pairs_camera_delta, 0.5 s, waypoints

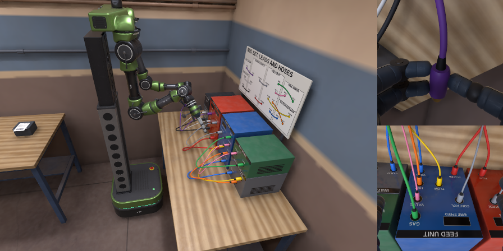R 71 -9 1275, 30 70 65, -38 -54 75, 126, tips 0 -75 145, 12 74 147, -12 74 147. L -26 -184 1877, 18 73 66, -79 -29 54, 15, tips 0 16 128, 12 -17 130, -12 -17 130. Base. Camera 1061, 4 -83 -56

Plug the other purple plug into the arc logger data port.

R: position x=+0 y=+0 z=+0 thumb thumb_x=+0 thumb_y=+0 thumb_z=+0 index index_x=+0 index_y=+0 index_z=+0 middle middle_x=+0 middle_y=-1 middle_z=+0 | L: position x=+81 y=-13 z=-61 rotation rx=-0.2 ry=+20.2 rz=+20.8 grip=-15 thumb thumb_x=+0 thumb_y=-3 thumb_z=-1 index index_x=+0 index_y=+4 index_z=-2 middle middle_x=+0 middle_y=+3 middle_z=-1 | base forward=+0 left=+0 turn_left=+0.0
